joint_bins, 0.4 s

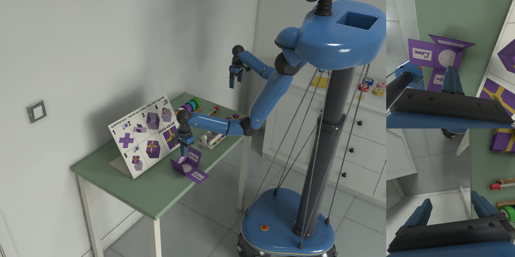R joints 7 24 85 0 -110 -7, 571 -276 142, 0 0 -100, 0 100 0, 94. L joints 33 17 89 0 -105 -132, 463 462 95, 0 0 -100, 99 -16 0, 0. Torso joints 743. Base. Camera -446 1758 1356, 45 -68 -57, -83 -56 1

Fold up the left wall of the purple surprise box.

128 128 128 128 128 128 255 121 138 117 128 130 135 1 128 128 128 128
